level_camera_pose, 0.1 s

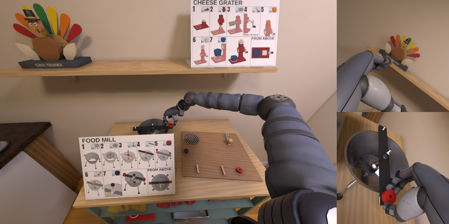R 11 470 521, 0 100 0, -92 0 39, 21, tips 14 27 124, 24 64 126, 6 62 125, -10 41 56, -22 41 51. L -428 95 83, 51 10 85, 79 34 -51, 96, tips 15 12 123, 21 -106 124, 4 -106 125, -13 -107 122, -28 -104 102. Base. Camera 645, 0 58 81, 100 0 0
R503617380500600500408500539021t500500500i500500500m500500500r500500500l500500500 L393524271551510585579534449096t500500500i500500500m500500500r500500500l500500500 B500500500

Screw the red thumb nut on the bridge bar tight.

R503617380500600500423500564006t503514496i498490497m500494498r499502499l500501499
